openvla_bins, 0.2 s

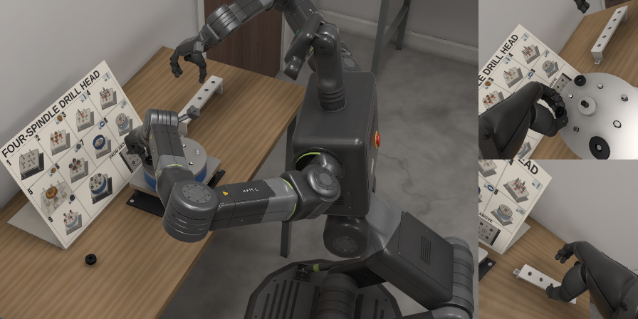R -139 -236 2018, 0 74 68, -88 -32 34, 59, tips 15 10 124, 24 84 125, 6 84 125, -10 40 66, -22 39 60. L -229 -1 1848, 0 73 68, 58 55 -60, 16, tips 19 -30 124, 25 -61 125, 5 -61 125, -10 -43 56, -22 -42 51. Camera 1391, 0 -73 -68

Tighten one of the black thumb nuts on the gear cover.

128 128 128 128 128 128 157 128 128 128 128 128 128 128 128 128 128 128 128 128 128 128 128 128 128 128 132 131 3 127 128 128 128 128 128 128 128 128 128 128 128 128 128 128
